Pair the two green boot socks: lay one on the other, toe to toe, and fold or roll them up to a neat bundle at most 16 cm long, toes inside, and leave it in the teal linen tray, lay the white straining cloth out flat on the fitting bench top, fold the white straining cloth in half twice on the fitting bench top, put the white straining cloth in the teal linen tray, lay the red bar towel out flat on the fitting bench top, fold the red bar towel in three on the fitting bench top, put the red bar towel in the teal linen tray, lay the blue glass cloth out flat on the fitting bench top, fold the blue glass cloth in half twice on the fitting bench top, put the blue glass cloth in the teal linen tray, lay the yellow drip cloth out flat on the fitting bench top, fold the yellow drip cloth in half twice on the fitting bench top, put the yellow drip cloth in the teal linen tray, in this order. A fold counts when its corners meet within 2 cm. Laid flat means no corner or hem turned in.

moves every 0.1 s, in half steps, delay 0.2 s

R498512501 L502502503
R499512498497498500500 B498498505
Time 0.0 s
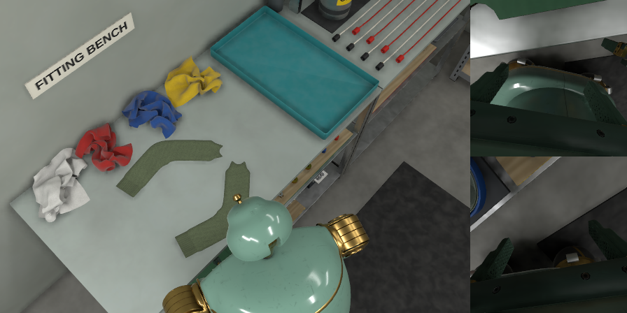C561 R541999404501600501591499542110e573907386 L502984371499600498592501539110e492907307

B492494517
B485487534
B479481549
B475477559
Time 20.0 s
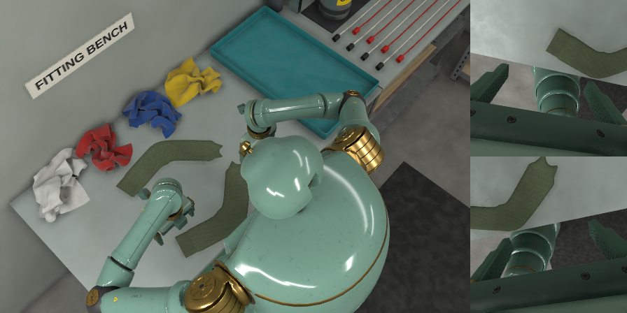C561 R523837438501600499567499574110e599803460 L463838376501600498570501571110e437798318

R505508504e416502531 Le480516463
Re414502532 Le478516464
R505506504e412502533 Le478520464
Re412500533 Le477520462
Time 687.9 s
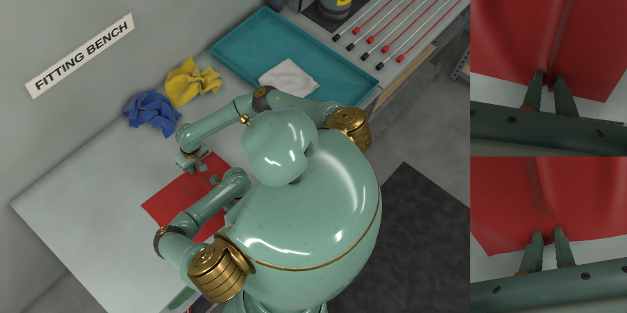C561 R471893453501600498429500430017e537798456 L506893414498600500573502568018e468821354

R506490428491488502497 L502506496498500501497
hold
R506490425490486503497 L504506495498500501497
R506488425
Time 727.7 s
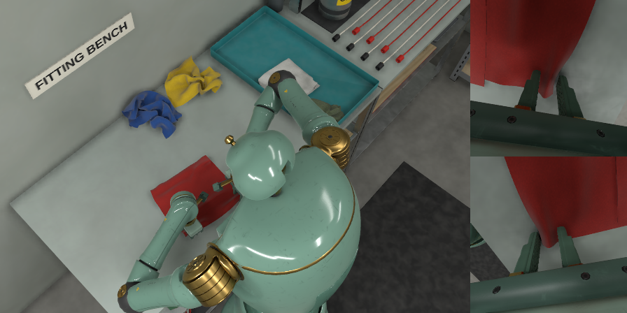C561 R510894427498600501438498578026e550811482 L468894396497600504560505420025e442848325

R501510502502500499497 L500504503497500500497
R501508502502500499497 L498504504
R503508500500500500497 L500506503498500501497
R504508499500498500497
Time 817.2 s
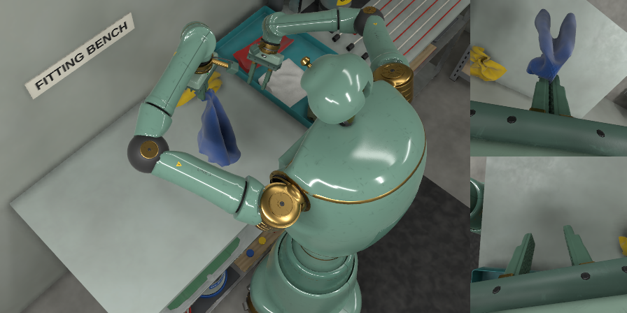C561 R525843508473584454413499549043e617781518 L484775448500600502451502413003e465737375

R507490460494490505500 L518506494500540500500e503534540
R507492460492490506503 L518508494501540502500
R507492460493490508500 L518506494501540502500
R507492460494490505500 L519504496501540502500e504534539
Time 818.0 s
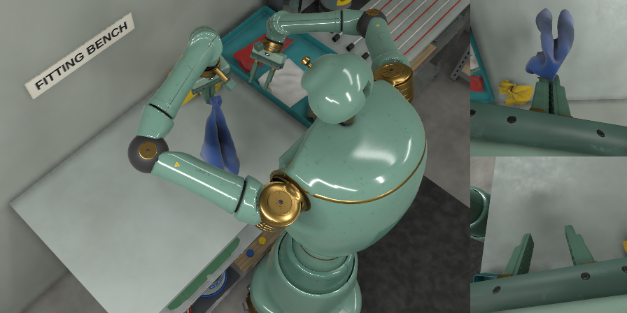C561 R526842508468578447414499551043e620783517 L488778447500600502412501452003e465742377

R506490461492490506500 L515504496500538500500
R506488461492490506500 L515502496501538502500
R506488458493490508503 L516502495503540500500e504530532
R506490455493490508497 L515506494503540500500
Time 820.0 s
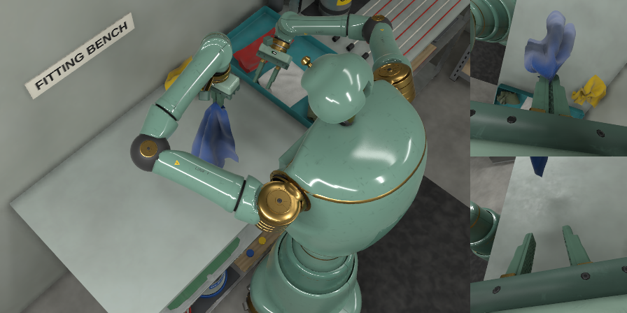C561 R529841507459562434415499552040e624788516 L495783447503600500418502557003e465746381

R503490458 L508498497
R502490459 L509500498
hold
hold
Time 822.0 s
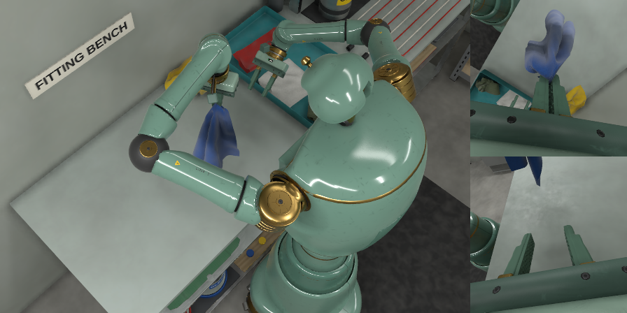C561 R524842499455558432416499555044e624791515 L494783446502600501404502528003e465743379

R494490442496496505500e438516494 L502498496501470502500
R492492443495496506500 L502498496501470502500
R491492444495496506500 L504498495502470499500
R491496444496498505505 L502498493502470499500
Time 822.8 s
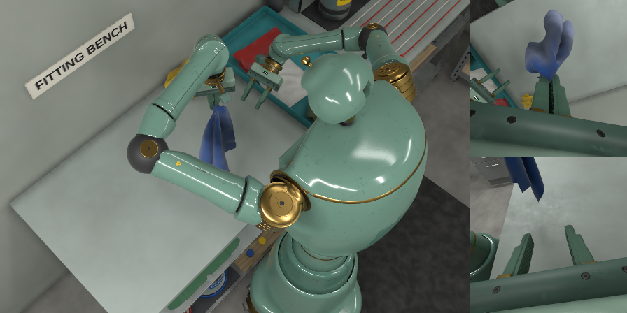C561 R518843488449552432419498559046e622794513 L492784446501600502402502481003e465738375

R491494452495498504500 L504498495500470500500
R492496453496500505503 L502498496500470500500
R491496454496500505500 L502500496500470500500
R491494454496500505497 L501500494501470502500
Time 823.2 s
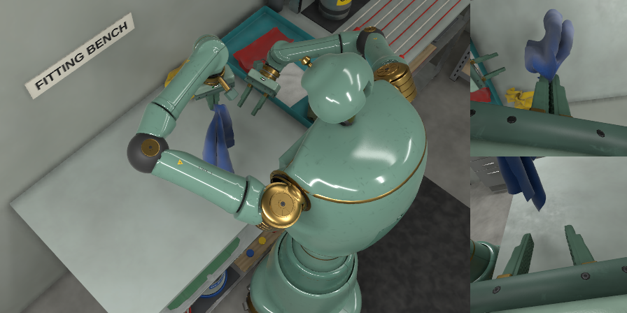C561 R515843482447549431420498560046e621797512 L491784446500600502409501458003e466735374

R492496453495500504500e443518491 L502500493501470502500
R494498455495500504500 L504498495500470500500
R493494460498500504500 L504498495500474500500
R494494465498500504500 L505500494500476500500
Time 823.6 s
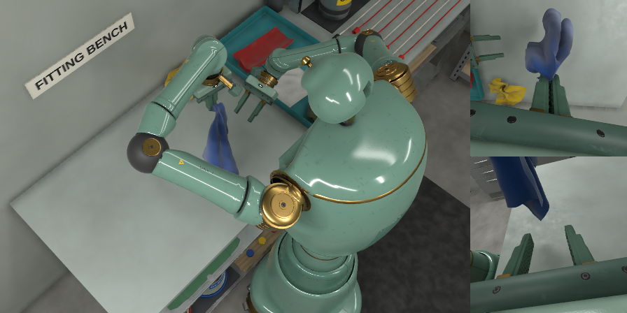C561 R512843476444545431422499563046e619799511 L490784445499600502422501437003e466733373

R496496471 L505500494500482500500
R498496474498498501500 L506500495500488500500
R502496479 L509500496500494500500
hold
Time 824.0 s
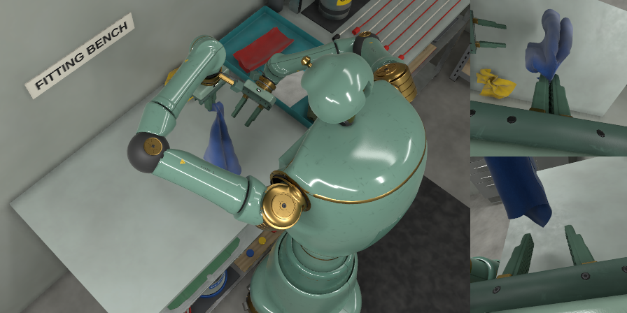C561 R510843472442543431423498564046e618800511 L489784445499600502434501425003e467731372

L508500494
hold
hold
hold
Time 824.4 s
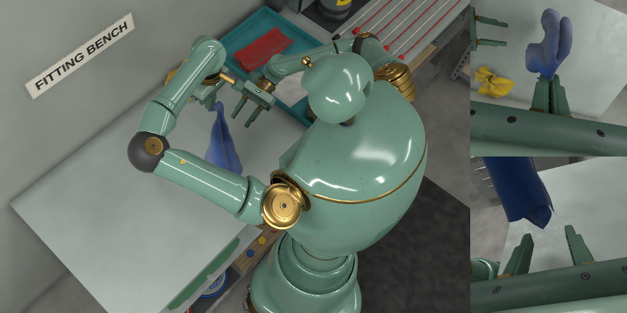C561 R510843471442543431423499564046e617801510 L489784445499600502436501423003e467731371

hold
hold
hold
hold
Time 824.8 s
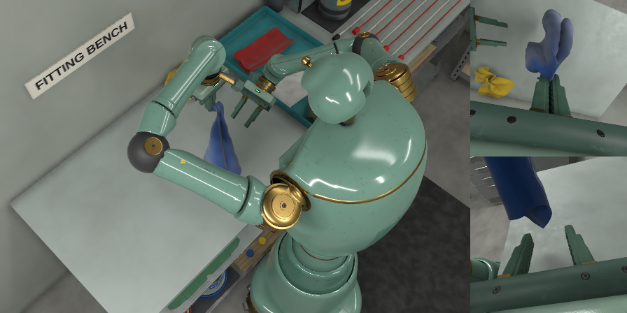C561 R510843471442543431423499564046e618801510 L489784445499600502436501423003e467731371

R505496486501500502500 L506500498500496500500
L504500499500488500500
R504496489500502500500 L503500500500480500500
R504496489500504500500 L502500499500472500500
R506496491500504500500 L500500497501468502500
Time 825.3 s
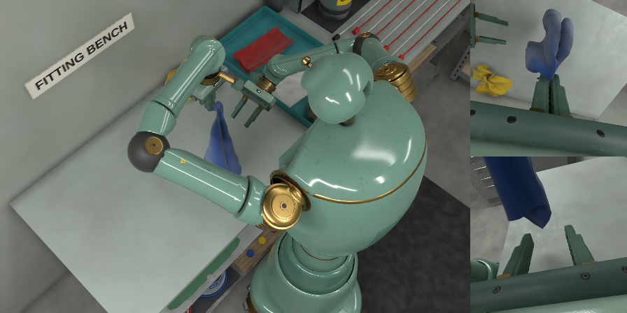C561 R510843471441543431424498564046e618801511 L489784446499600502439501420003e467730372

R506496491500504500500 L499502498501464502500
R506496491503504500500 L497502500500462500500
R506498491503506500500 L498502501500464500500
R504496495500506500500 L500500500498464501500
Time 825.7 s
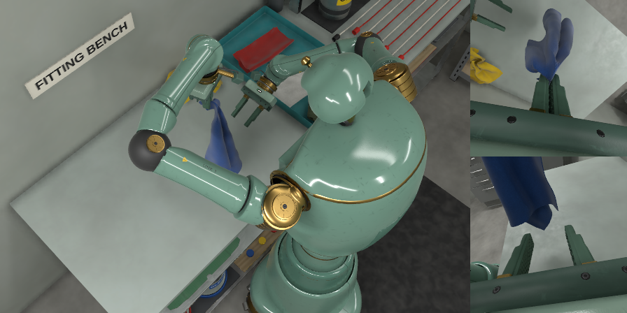C561 R510843472438543434426499568046e620800511 L487784447498600502461501408003e468728371

R504498495500506500500 L502502496498464501500
R504498495502506499500 L502502496500464500500
R504498495502506499500 L502502496500464500500
R502498496502506499500 L504502495498464501500
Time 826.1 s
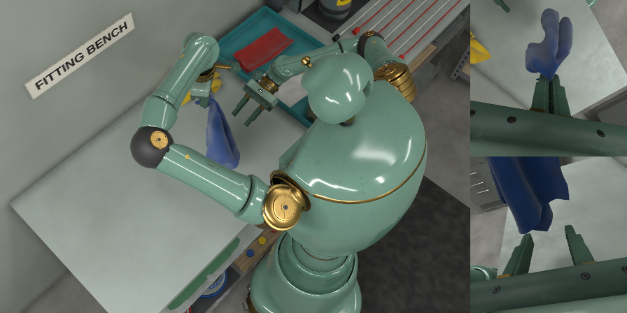C561 R510842472435543437430499571046e621800511 L484784448498600501490501401003e470726371

R502500496503506500500 L504504495498464501500
R503500498503506500500 L502504493498464501500
R503500498502506499500 L501504494498466501500
R502498496502506499500 L502506493499466498500
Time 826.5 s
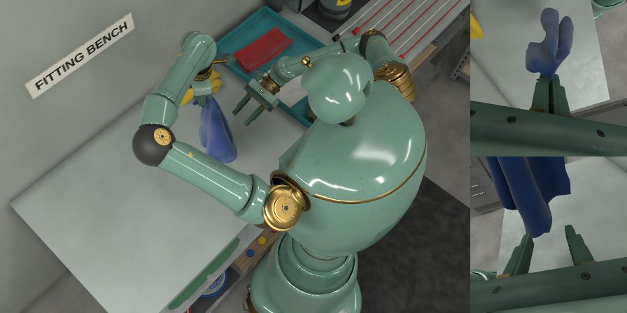C561 R510842473432543440433499574046e623799511 L482784449498600500519501402003e471723371

R499498496502506499500 L504508495499464498500
R500500497502508499500 L504506495498464501500e509514551
R500502497502508499500 L505506494497466502500
R500500497502506499500 L507506492496466501500
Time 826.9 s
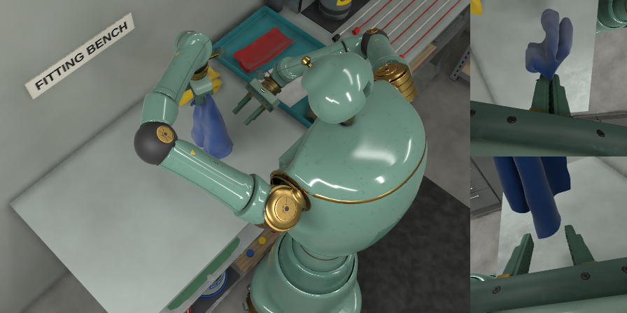C561 R510841473430543443437499577046e624798512 L480784450498600500547501412003e473721371

R499500496503506500500 L507508492497466500500e497530555
R498500494503508498500 L507508492498466501500e491538554
R498500494503508498500 L507510492497466500500
R501498494502506499500 L508510491497466500500
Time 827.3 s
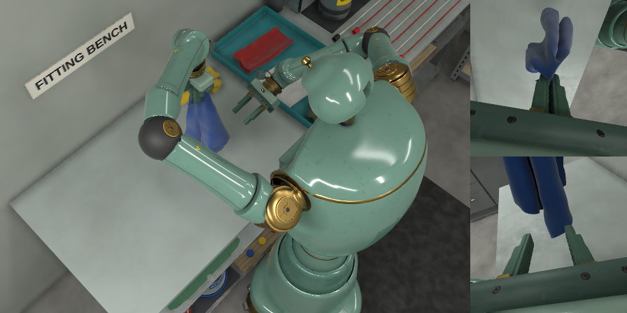C561 R509840473427542447441499580046e624797512 L478784451498600499571501429003e475718372

R502498493503506500500 L510508493496466501500e495538556
R500498490503508500500 L510508493496468501500
R497498490503508498500 L508510491497468500500e493540558
R496498488503506498500e456504501 L510510490497466500500e494542555
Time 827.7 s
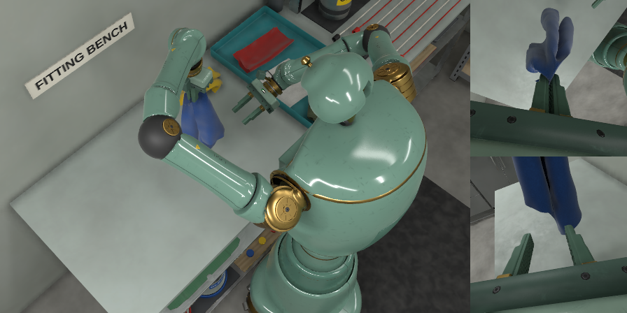C561 R509839473424542450445499583046e624794513 L476784452498600499588501453003e475719373

R498498487503506498500 L512512489496470501500
R499498486 L516512488496484501500
R500498487 L518510487
hold
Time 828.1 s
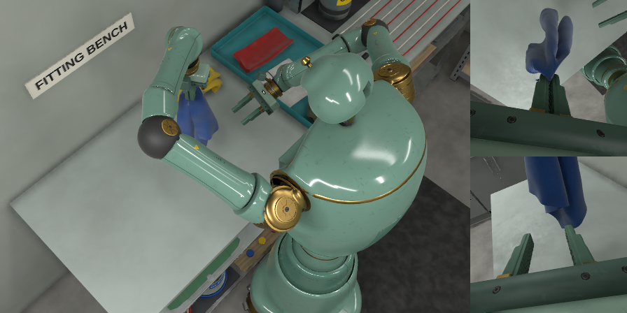C561 R508839473422542454449500586046e622790515 L474784453498600498598501480003e475720374

hold
hold
hold
hold
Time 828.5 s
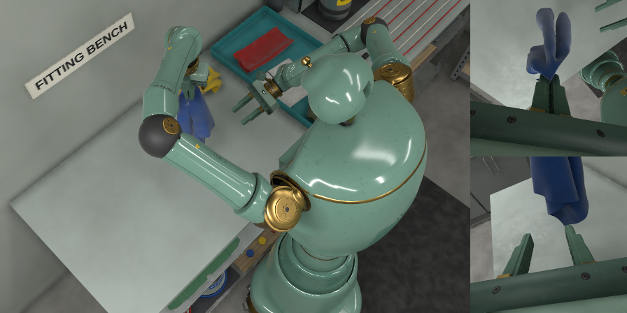C561 R508839473422542454449500586046e622789516 L474784453498600498599501484003e475719374

R502500486
hold
hold
hold
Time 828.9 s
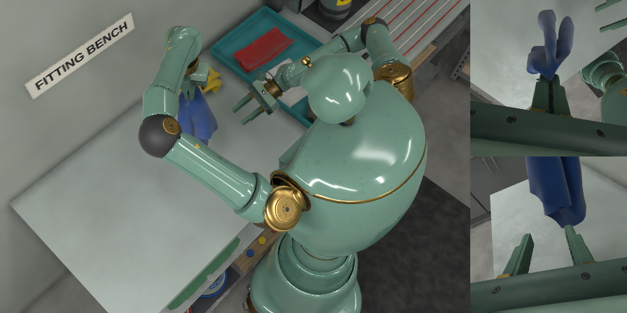C561 R508839473422542454449500586046e622789516 L474784453498600498599501483003e475719374

hold
R499498486506502501500 L518510487496490501500e491544554
R498496481507504502500 L513512488496474501500
R499494478510504503500e467522492 L513514488494468499500e495540556
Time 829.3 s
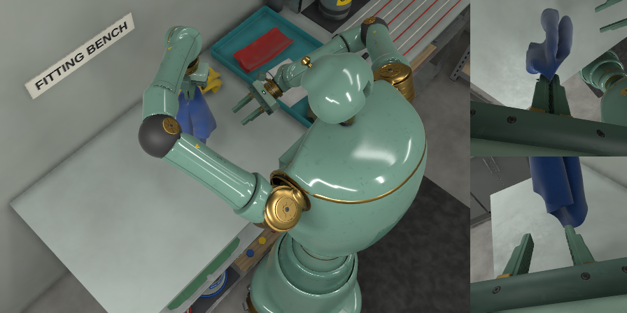C561 R508839473422542454449500586046e622789516 L474784453498600498599501483003e475719374

R500492473511504502500e471530492 L515512486496468501500e495544556
R502494466508504501500 L516512485496468501500
R502496473508508501500e480548483 L515512486496468501500e497540555
R502494476507510502500 L515510486496468501500e495542556
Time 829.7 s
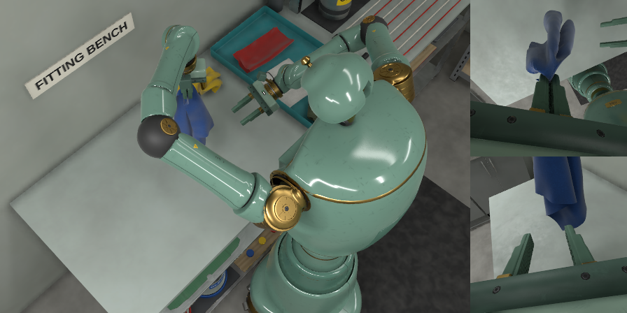C561 R508838472421542456451500587046e622789516 L472784454499600497599502510003e474721375

R501496474506508501500 L515512486494468499500
R499496476503506500500 L516512488494468499500
R500496477500506500500 L516514488496470501500e497540560
R502498479498506501500 L518514487496470501500
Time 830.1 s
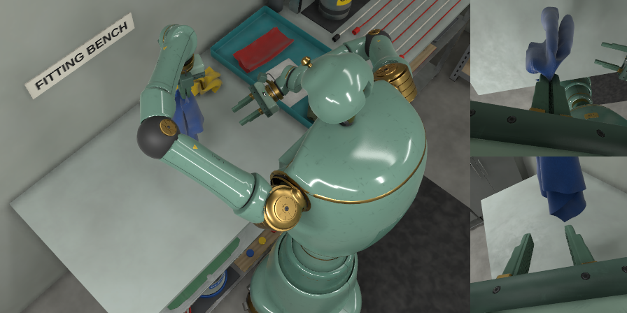C561 R507837472418543462458499591046e626799511 L470784454500600497592501539003e474722375

R502500479500506500500 L518516487496470501500e496546561
R500500477499506498500 L519514488494470502500e496546561
R500500480499506498500 L520516487493470500500
R498500481500506500500 L522514486496470501500e502542559
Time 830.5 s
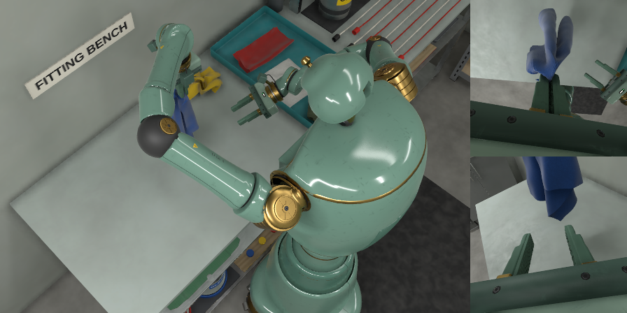C561 R506836472416543467463499593046e627804508 L469784455500600497577501564003e473722376

R500502480500506500500e455504506 L522516486496472501500
R498500481499506498500 L519516486493472500500
R498498484500504500500 L520514487493472500500e503538563
R500502483500504500500 L524516485494470502500e496550561
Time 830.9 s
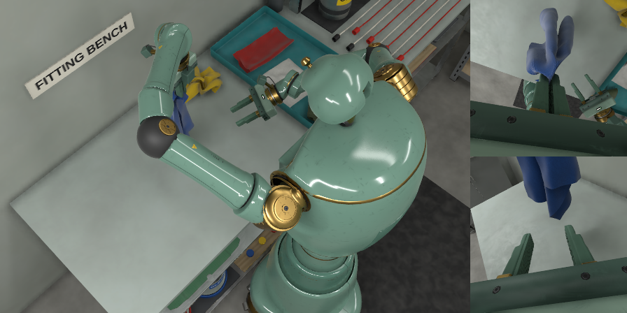C561 R505836471414543472468499595046e627808506 L467784456501600497555502584003e473724377

R499502486500506500500 L524518485496470501500
R498502484499506498500 L525518484496472501500e502544559
R498500484500506497500 L525514484493474500500
R498500487502506499500 L525516484493472500500
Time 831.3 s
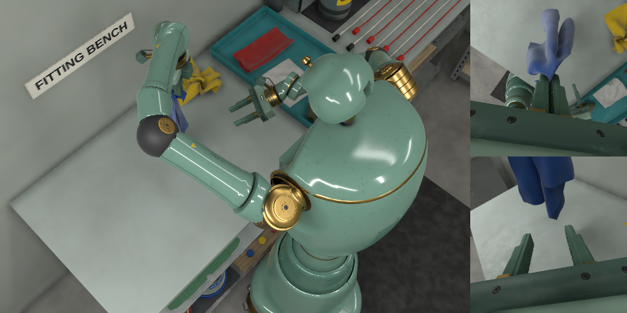C561 R504835470413543476473499596046e626811504 L466784457502600498527502596003e473724378

R496500488500506500500 L526516485493472500500e504538562
R498502487500506500500 L529516486493476500500e498548564
R499502486500504500500 L530518483493480500500
R499502486500504500500 L531520482493488500500
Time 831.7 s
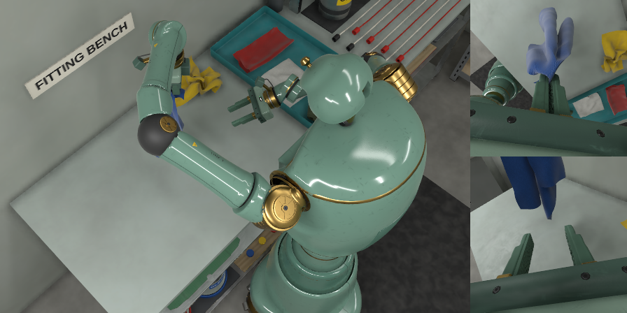C561 R502834470412543480477499597046e625814501 L465784458502600498498502600003e473724378

L532516483494496502500
R503502488 L533518480493504500500
hold
hold
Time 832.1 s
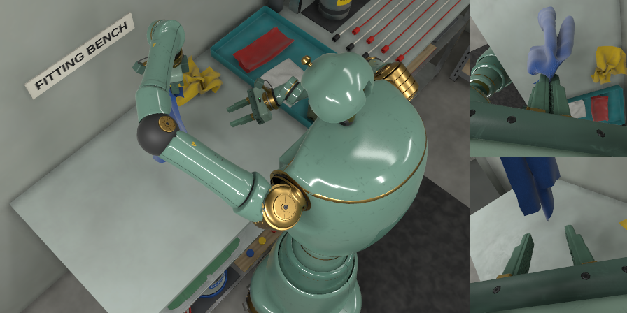C561 R501833469411543483481499598046e624816499 L464784458502600499479502598003e473725379

R503506490 L536518481493512500500
hold
hold
hold
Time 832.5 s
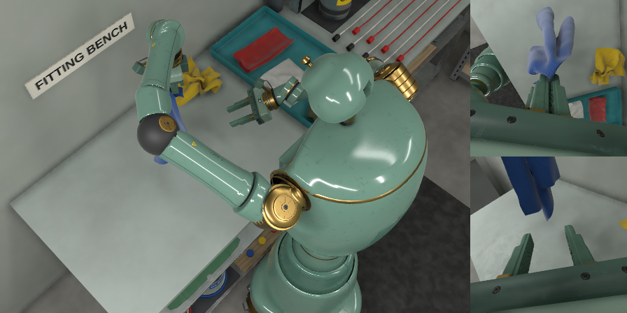C561 R501833469411543483481499598046e624816499 L464784458502600499478502598003e473724379

hold
hold
hold
hold
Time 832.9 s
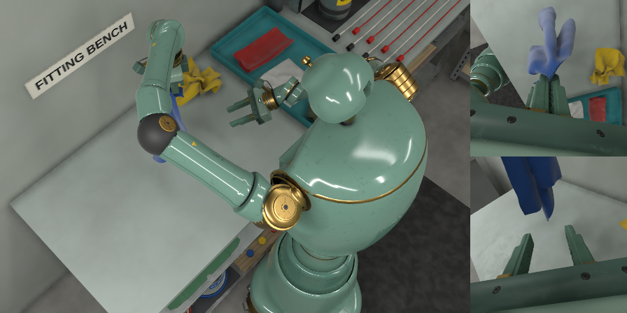C561 R501833469411543483481499598046e624817499 L464784458502600499478502598003e473724379

hold
hold
hold
hold
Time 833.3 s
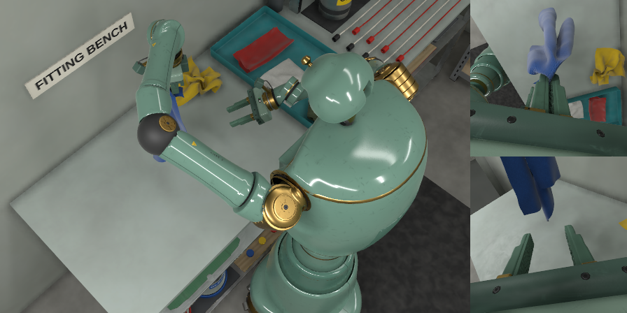C561 R501833469411543483481499598046e624817499 L464784458502600499478502598003e473724379

hold
hold
hold
hold
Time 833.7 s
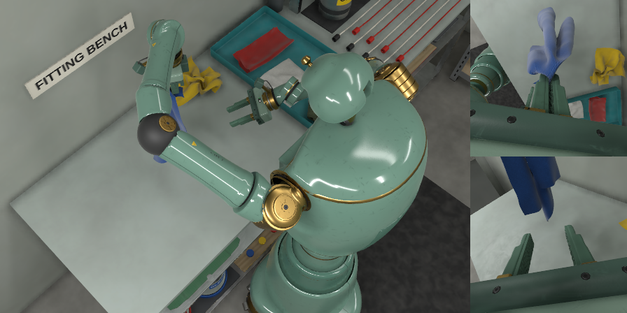C561 R501833469411543483481499598046e624816499 L464784458502600499478502598003e473724379

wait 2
L537518480493518500500
R506506491500496497500 L537518480493526500500
R504508492500494497500 L537518480493534498500
R502508493502494499500 L537518480493540498500
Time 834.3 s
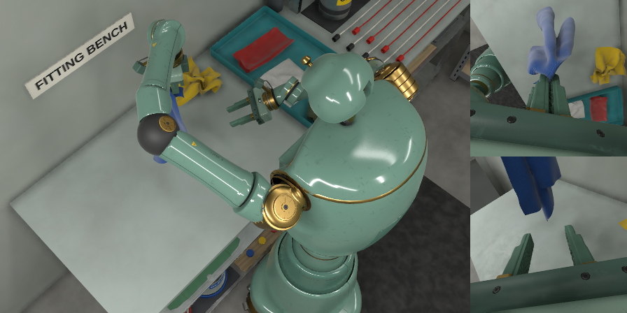C561 R501833469411543483481499598046e624816499 L464784458502600499481502598003e473724379

R503510490500492500500 L536516478493546500500
R504508489500490500500 L536516478493550500500
R506508491499490498500 L537516480494552499500
R506510491499492498500 L537516482494550499500
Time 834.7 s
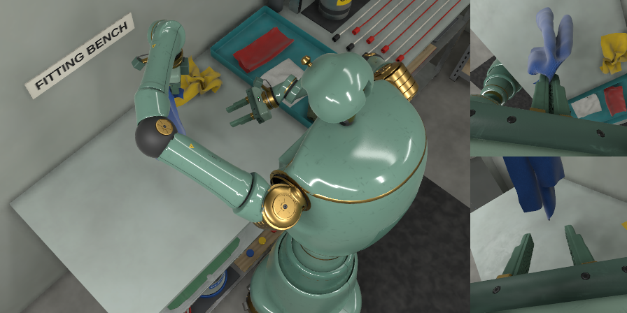C561 R501834469412543479476499597046e624814501 L464784458502600498503502600003e472726378

R504508489500492500500 L536514481496550501500
R506508488500490497500 L537514480496552501500
R504506489500490497500 L537514480494552502500
R504504489499490498500 L537512482494550502500
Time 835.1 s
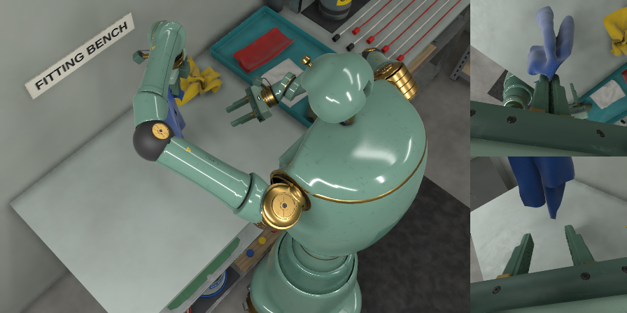C561 R501835470414543474471499596046e624811504 L465784457502600498532501595003e470729378

R505506486499492498500 L535512484496550501500
R506506485499492498500 L534510485496550501500
R506506481500490500500e451466525 L532510483496550501500
R505504484500490500500 L534510485496550501500
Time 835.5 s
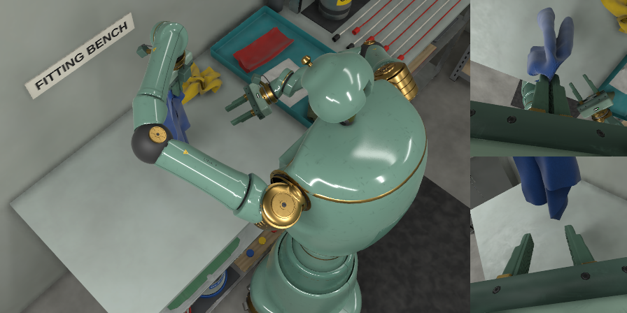C561 R501835471415544470466499594046e622806507 L465784457501600497558502582003e468732377

R505506484502490499500 L535510486496550501500
R504504482504490502500 L535508486498552501500
R504504479507488502500 L534508485498552501500
R504504482507488502500 L531508484497550502500
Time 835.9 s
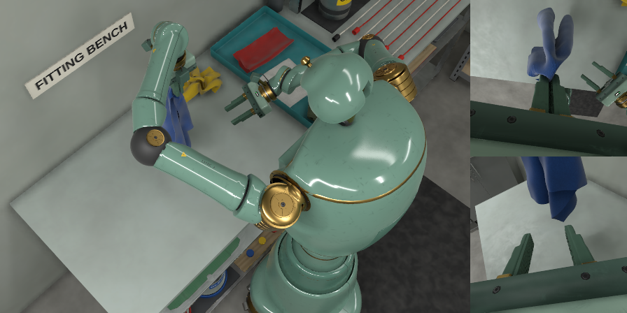C561 R501836472417544465461499592046e621802510 L466784456500600497578501562003e467734378

R502506486507490502500e444464515 L530506487497550502500
R500506490510492503500e449480509 L530506487497550502500
R502504489511492502500e451492502 L530506487498550504500
R501504492512492503500 L532506486500550503500
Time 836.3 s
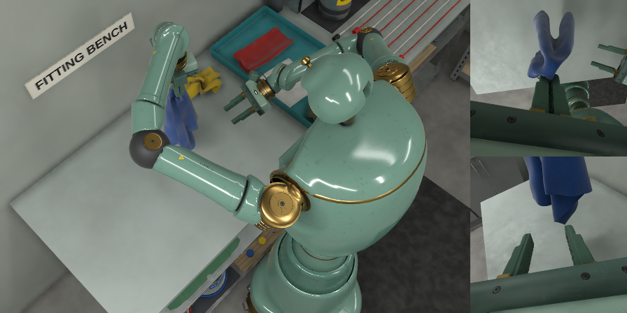C561 R501837473420543459455500589046e619797512 L466784456500600497593501536003e466737378

R501504492512492503500 L529504486498550501500
R500506493508494501500 L529504488498548501500
R500506493507496500500e460524487 L529504488500548503500
R501506494504496499500 L529504488500550503500
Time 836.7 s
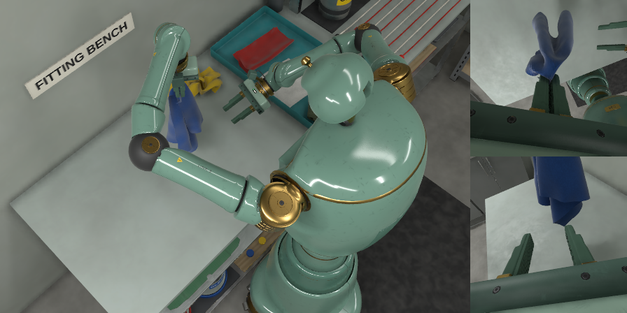C561 R501837473421543455450499587046e617794514 L467784455499600498600501508003e465740378

R499504496504494499500 L528502487498550504500
R500504493503494498500 L527502490500550503500
R499504496503496498500 L527502490500548503500
R500506497503496498500 L526500491500546503500
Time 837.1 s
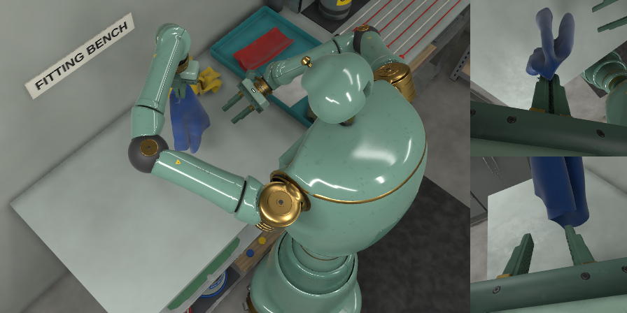C561 R500838474423543452446499584046e617795513 L467784455498600498598501479003e465742378

R501504494502496499500 L526500491501532504500
L527502492501518504500
L524502492
R502502496
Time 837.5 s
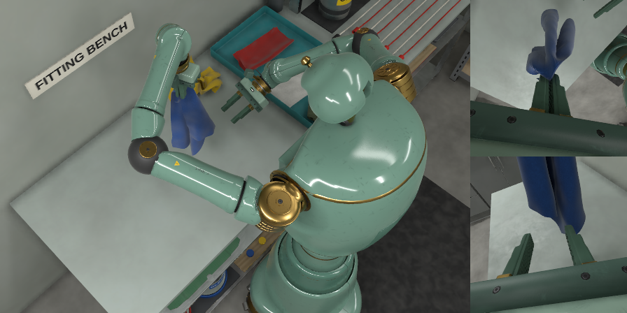C561 R500839474425543449443499582046e616798512 L468784455498600499592501460003e464744378

hold
L524500492500514503500
R501502494504498499500 L526500491500526503500
R501502494504496499500 L527500492501540502500
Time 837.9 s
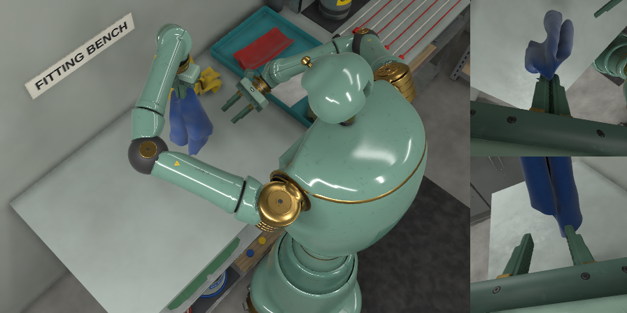C561 R500839474425543449443499582046e616798512 L468784455498600498591501460003e464744378

R500502493502494499500 L527500492502548503500
R500502493502492499500 L526500491501550504500
R500504493502492499500 L524500489501548504500
R501502492503492500500 L526498491501548504500
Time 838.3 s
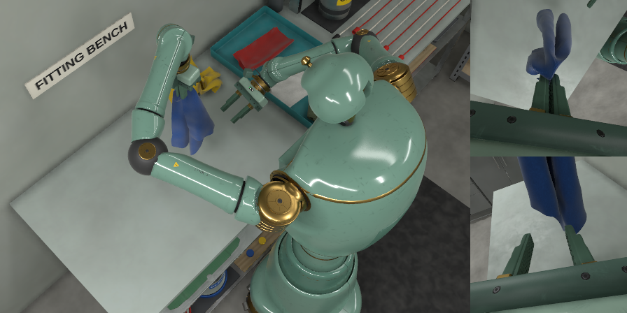C561 R499839474427543447441499580046e616799511 L468784454498600499580501440003e464746378

R503500488501492502500 L526498491500548503500
R503496488501492502500 L526498491500548503500
R502498486500492500500 L523500490502548503500e511528544
R501498484500490500500e443512488 L523500490502548503500
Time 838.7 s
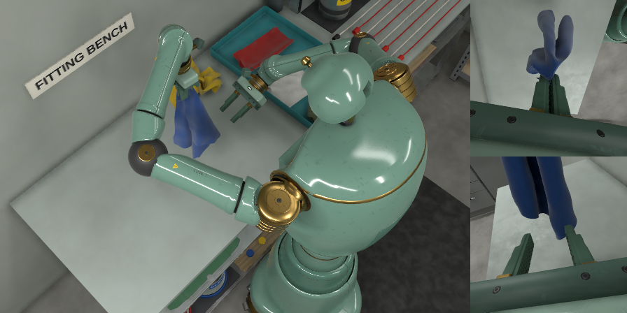C561 R499840475430543443437499577046e615801510 L469783454498600499560501420003e463748379

R500496487503492500500 L524498492501548504500e514522545
R502490483502492503500 L527498492501546504500
R503496478501490502500 L526500491502546503500e511526542
R500496480500490500500 L522500489502548503500e510520540
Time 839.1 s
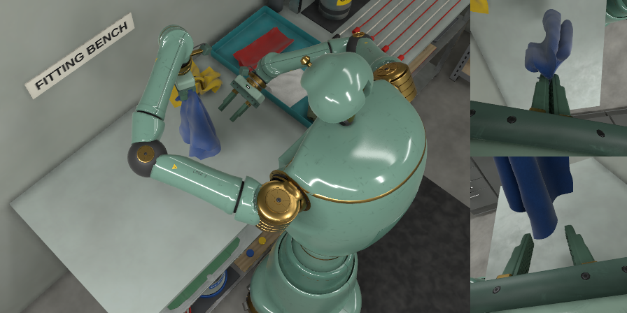C561 R498841476432543441434499575046e613800510 L470784453498600500534501406003e463749378

R498492481501490502500 L520498490501548504500
R501492482501492502500 L521498492500546503500
R504490475500490503500 L526496491501546502500e511524542
R503490470500488503500 L524500489502548503500
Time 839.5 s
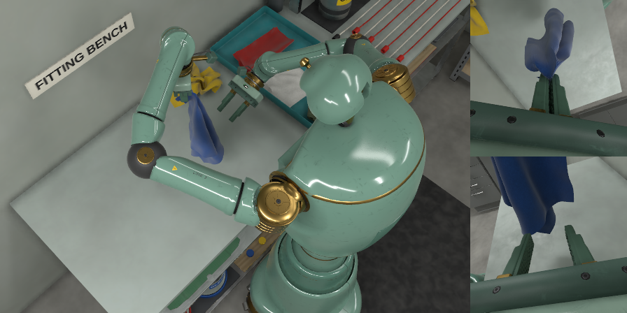C561 R497841477435543438431499572046e611802510 L470784453498600501506501400003e463749378

R500488467500488503500 L520498490502546503500e511520542
R500492473501490502500 L520500490500546503500
R500488473501488504500 L521496492501546504500e511522542
R502486469501488504500 L523498490501546502500e510522540
